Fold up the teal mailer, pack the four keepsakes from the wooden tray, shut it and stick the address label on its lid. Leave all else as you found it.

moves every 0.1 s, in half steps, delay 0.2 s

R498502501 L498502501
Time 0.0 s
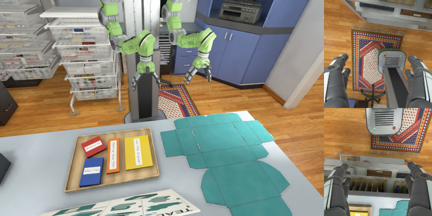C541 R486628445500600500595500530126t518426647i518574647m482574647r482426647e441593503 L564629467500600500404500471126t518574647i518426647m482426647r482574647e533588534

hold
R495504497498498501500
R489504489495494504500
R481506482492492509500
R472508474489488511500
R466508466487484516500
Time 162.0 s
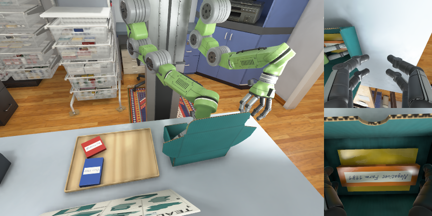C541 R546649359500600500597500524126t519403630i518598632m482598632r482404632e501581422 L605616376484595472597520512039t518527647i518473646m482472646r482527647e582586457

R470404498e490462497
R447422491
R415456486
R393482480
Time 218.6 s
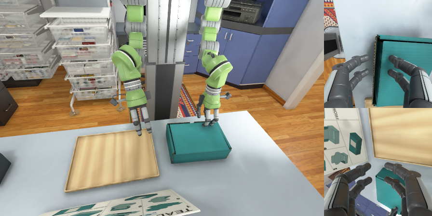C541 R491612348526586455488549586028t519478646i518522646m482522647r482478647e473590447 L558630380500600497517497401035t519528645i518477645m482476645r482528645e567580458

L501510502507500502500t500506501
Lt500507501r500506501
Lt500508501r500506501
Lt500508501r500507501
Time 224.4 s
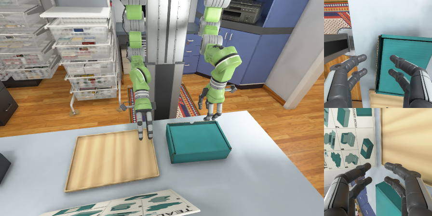C541 R491625350514558420489581557028t519478646i518522646m482522647r482478647e469598476 L557619380498600507517507402050t518534647i518467647m482467647r482533647e565570452

B490466501
B488460501
B487455501
B486450502
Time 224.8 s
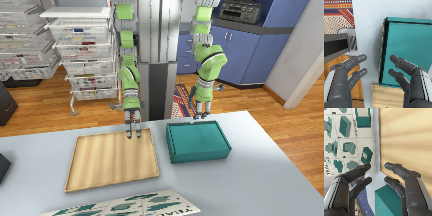C541 R480625351514558420490581557028t519478646i518522646m482522647r482478647e458598477 L546618382499600507517507402050t518534647i518467647m482467647r482533647e554570453

B485446502
B484442502
B483438502
B482435502
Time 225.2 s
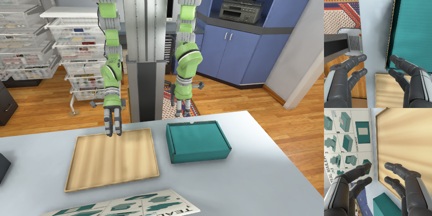C541 R458625354514558420489581557028t519478646i518522646m482522647r482478647e437598479 L523618384499600507518507402050t518534647i518467647m482467647r482533647e534570455

B481434502
B481433502
B481432503
B481432503
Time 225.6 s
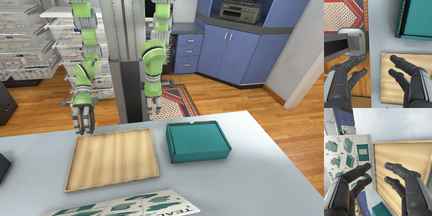C541 R431625355515558420490582557028t519478646i518522646m482522647r482478647e410598481 L496618386500600507518507402050t518534647i518467647m482467647r482533647e507570458

B481432502
B481433502
B482434502
B482436502
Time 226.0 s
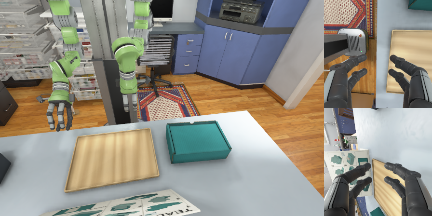C541 R403625359515558420488582557028t519478646i518522646m482522647r482478647e380598483 L468618390498600507519507402050t518534647i518467647m482467647r482533647e479570462

B483439502
B484443502
B485447502
B486453501
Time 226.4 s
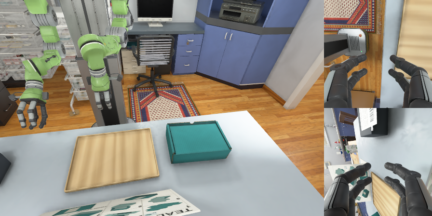C541 R375625361516558420489582557028t519478646i518522646m482522647r482478647e353598485 L440618393499600507519507402050t518534647i518467647m482467647r482533647e452570464

B488458501
B490463501
B491467501
B493473501
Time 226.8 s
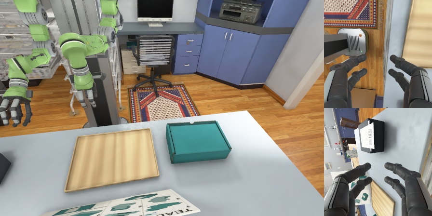C541 R358625362516558420488582557028t519478646i518522646m482522647r482478647e333598487 L422619395498600507520507402050t518534647i518467647m482467647r482533647e430570466

B494480501
B496487501
hold
hold
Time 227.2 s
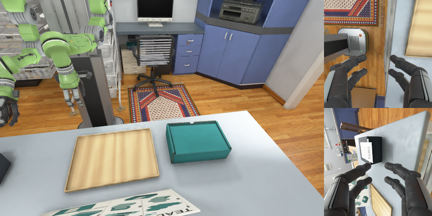C541 R346625363517558420488582557028t519478646i518522646m482522647r482478647e321598487 L410619395499600507520507402050t518534647i518467647m482467647r482533647e418570466

hold
hold
hold
hold
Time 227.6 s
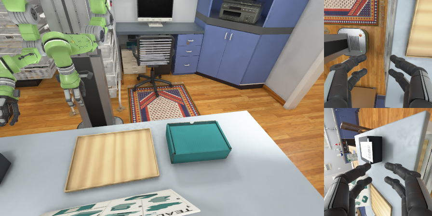C541 R347625363516558420488581557028t519478646i518522646m482522647r482478647e319598488 L411619395498600507520507402050t518534647i518467647m482467647r482533647e417570467

hold
hold
hold
R496512472
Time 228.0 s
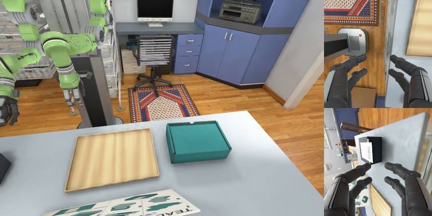C541 R346625363517558420488582557028t519478646i518522646m482522647r482478647e319598488 L410619395499600507520507402050t518534647i518467647m482467647r482533647e417570467

R488526443
R482534428
R479534435500502500500
R486522460
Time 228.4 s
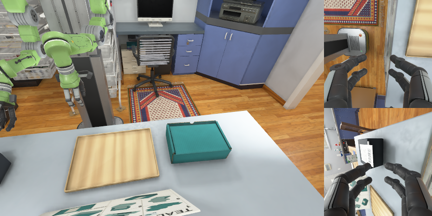C541 R345629355517558420488582557028t519478646i518522646m482522647r482478647e321599482 L411619396499600507520507402050t518534647i518467647m482467647r482533647e417570467

hold
hold
hold
hold
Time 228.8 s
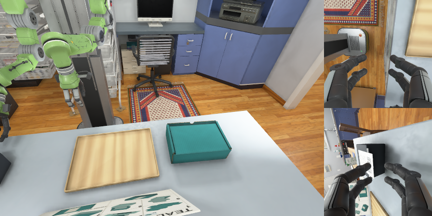C541 R342633348516558420488581557028t519478646i518522646m482522647r482478647e322600474 L410619395499600507520507402050t518534647i518467647m482467647r482533647e417570467

hold
hold
R500498500
hold
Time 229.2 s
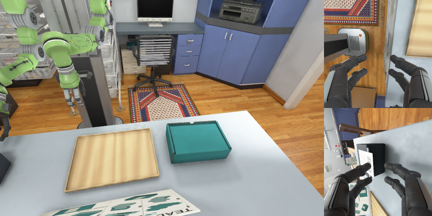C541 R342633348516558420488582557028t519478646i518522646m482522647r482478647e322600475 L411619395499600507520507402050t518534647i518467647m482467647r482533647e417570467

hold
hold
hold
R503504490
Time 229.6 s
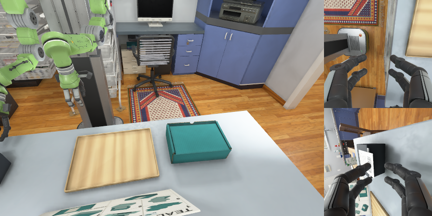C541 R342632348516558420488581557028t519478646i518522646m482522647r482478647e322600474 L411619395499600507520507402050t518534647i518467647m482467647r482533647e417570467

R504510476498500501500
R507510469
R507504469t500502500i500498500m500498500r500502500
R506498472t500503499i500496499m500495499r500505499
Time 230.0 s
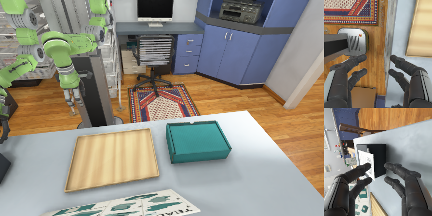C541 R343634345516558420488582556028t519478646i518522646m482522647r482478647e322600472 L411619395499600507520507402050t518534647i518467647m482467647r482533647e417570467

R505498478t500502500i500499500m500498500r500502500
R503498488t500503499i500495498m500494498r500505498
Rt500508498i500489497m500488496r500511496
Rt500499501i500500501m500501501r500499501
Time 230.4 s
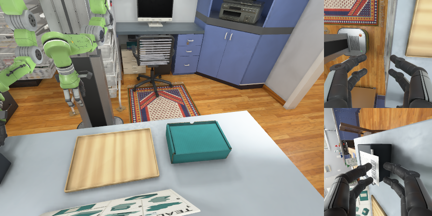C541 R344634339516558420488582556024t519480646i518520646m482519646r482481646e323600466 L411619395499600507520507402050t518534647i518467647m482467647r482533647e417570467

Rt500499501i500502502m500502502r500498502
R501498502t500502501i500500502m500500502r500500502
hold
Rt500504500i500496500m500495500r500504500
